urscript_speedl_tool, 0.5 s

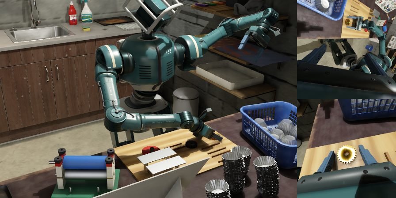R 303 827 1409, 69 59 42, 52 0 -86, 68. L 478 505 1625, -51 79 -35, -72 -61 -32, 110. Base. Camera 851, 0 42 91, 100 0 0

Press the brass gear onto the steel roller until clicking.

speedl(in_tool([0.001, -0.001, -0.002, 0.00, 0.01, 0.00]), a=5) # right
rq_move(197) # right
speedl(in_tool([0.000, 0.000, 0.000, 0.00, 0.00, 0.00]), a=5) # left
rq_move(0) # left
set_base([0.000, 0.000, 0.000])
